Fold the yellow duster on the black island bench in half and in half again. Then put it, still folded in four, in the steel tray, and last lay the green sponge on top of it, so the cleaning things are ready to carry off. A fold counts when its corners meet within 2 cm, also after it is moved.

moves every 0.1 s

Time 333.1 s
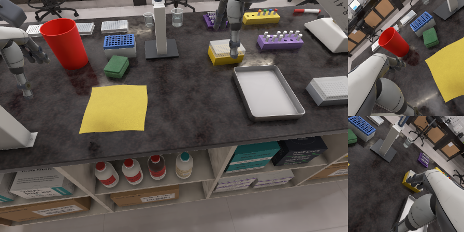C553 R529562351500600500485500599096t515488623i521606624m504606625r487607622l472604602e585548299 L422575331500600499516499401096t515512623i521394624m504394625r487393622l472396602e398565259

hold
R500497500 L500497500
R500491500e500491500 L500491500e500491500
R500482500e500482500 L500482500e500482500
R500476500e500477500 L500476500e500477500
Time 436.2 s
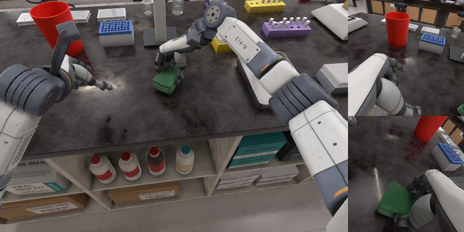C553 R495600364486598484412495547030t515515625i515577626m506544572r490541563l479540557e558567307 L450586342539576551574507433053t515500624i515407626m506457574r490459566l479461560e415593259

R520465501500502500500m500500501
R532472502500506500500
R544482502500511500500
R551491502500513500500l500500501
R553496502500514500500
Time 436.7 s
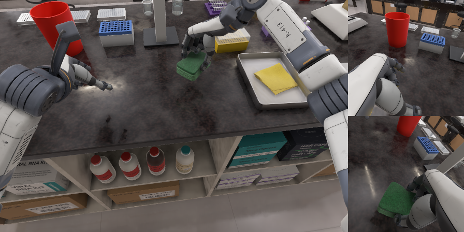C553 R516589366484598487421495561030t515515625i515577626m506544572r490541564l478540558e572563304 L450586342539576551574507433053t515500624i515407626m506457574r490459566l479461560e415593259

R554498502499514500500
R554499502499513500500
R553499502500513500500
R553498502500513500500
R554498502500514500500
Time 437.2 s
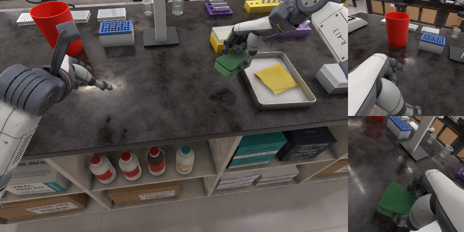C553 R545589368480598491439495579030t515515625i515577626m506544572r490541564l478540559e588563294 L450586342539576551574507433053t515500624i515407626m506457574r490459566l479461560e415593259

R553498502500514500500
R553499502500513499500
R553499502500513499500r500499501
R550503502500512500500
R542510502500510500500
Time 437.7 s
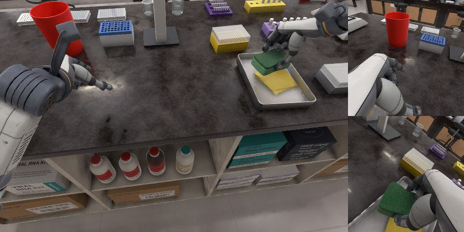C553 R573589369478598496459495591030t515515625i515577626m506544572r490540565l478540559e597561286 L450586342539576551574507433053t515500624i515407626m506457574r490459566l479461560e415593259

R533516502500506499500
R524520502
R514516502
R505508501500500500500
hold
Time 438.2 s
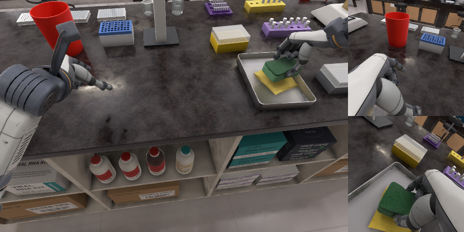C553 R582596371479598497463495593030t515515625i515577626m506544572r490540565l478540559e598562285 L450586342539576551574507433053t515500624i515407626m506457574r490459566l479461560e415593259

hold
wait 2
R500505500
R500510500
R500513501
R500512501
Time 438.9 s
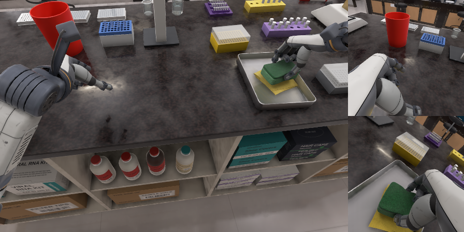C553 R582600371479598497463495593030t515515625i515577626m506544572r490540565l478540559e598563285 L450586342539576551574507433053t515500624i515407626m506457574r490459566l479461560e415593259

R499512501
R500511501
R500507500t501500500i500501500m500500501
Rt500492500i500509500r500500501l501499501
R500501500t500486500i500515500m500500502
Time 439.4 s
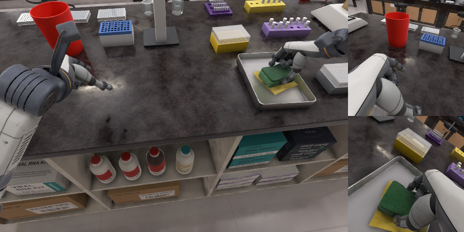C553 R582604371479598497463495593035t515512625i514581626m506544573r490540565l478539559e597565285 L450586342539576551574507433053t515500624i515407626m506457574r490459566l479461560e415593259

Rt500487499i501513499
hold
Rt500497500i500502500
hold
R500500500t500501500
hold
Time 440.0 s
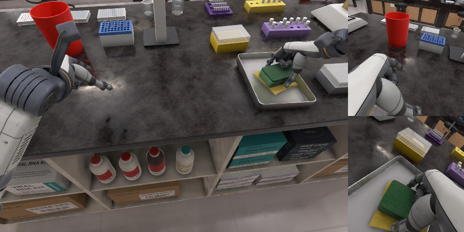C553 R582604371479598497463495593053t515500624i515593626m506544575r490540566l479539560e597565285 L450586342539576551574507433053t515500624i515407626m506457574r490459566l479461560e415593259

R500500500
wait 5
R500487500
R500473500
R500466499
R501464496
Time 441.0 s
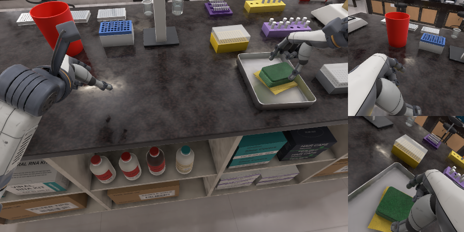C553 R582594371479598497463495593053t515501624i515593626m506544575r490540566l479539560e598561286 L450586342539576551574507433053t515500624i515407626m506457574r490459566l479461560e415593259

R502460491499497501500
R503457487499495503500
R503462486499495503500
R503470488499496502500
R501483493
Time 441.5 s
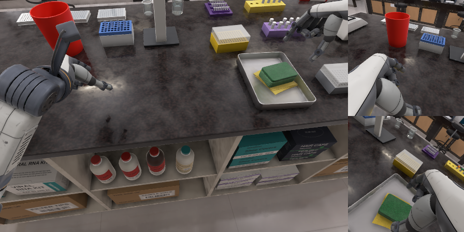C553 R583575365476597494457495590053t515501624i515593626m506544575r490540566l479539560e599554286 L450586342539576551574507433053t515500624i515407626m506457574r490459566l479461560e415593259

hold
R500500500
hold
hold
hold
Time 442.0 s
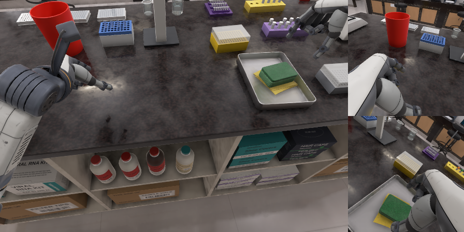C553 R583573364476597494456495590053t515501624i515593626m506544575r490540566l479539560e599553286 L450586342539576551574507433053t515500624i515407626m506457574r490459566l479461560e415593259

hold
hold
hold
hold
hold
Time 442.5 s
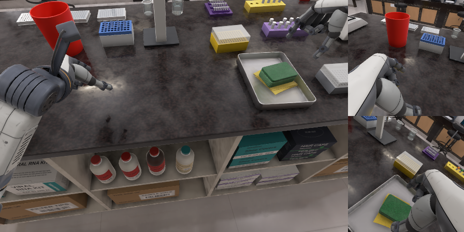C553 R583573364476597494456495590053t515501624i515593626m506544575r490540566l479539560e599553286 L450586342539576551574507433053t515500624i515407626m506457574r490459566l479461560e415593259

done
